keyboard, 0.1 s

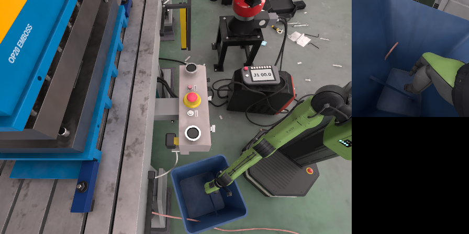R 155 1285 40, 19 95 -25, -98 17 -12, 16, tips 15 25 124, 15 69 125, 6 43 69, -10 40 65. Camera 1654, -6 90 43, 100 7 0

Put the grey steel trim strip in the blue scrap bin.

> x1 middle 0 0 1
